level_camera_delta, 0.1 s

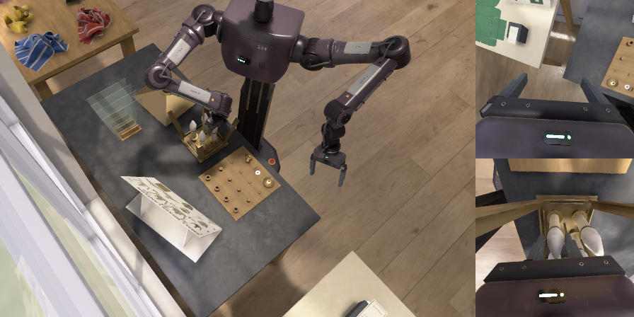R -8 1585 1023, -14 98 13, -69 0 -72, 40. L 429 1328 648, 7 88 -46, -76 35 55, 110. Base. Camera 1725, 6 88 48, 100 -7 0

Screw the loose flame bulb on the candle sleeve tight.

R500500499500446500500 L501500500 B500500500
